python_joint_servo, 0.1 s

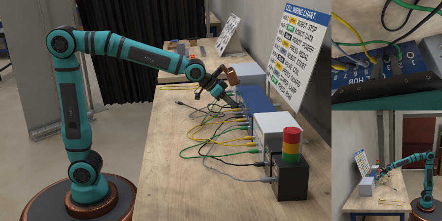R joints -4 -3 115 1 25 -2, 753 54 64, 69 6 -72, -9 100 0, 22. Base. Camera 674 -1350 608, -14 92 -37, 99 12 -8
arm.servo_j([-0.075, -0.060, 2.004, 0.025, 0.431, -0.031])
arm.gripper.move(0.022)
base.move(0.000, 0.000, 0.000)

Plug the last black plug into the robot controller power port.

arm.servo_j([-0.060, -0.104, 1.984, 0.150, 0.504, -0.205])
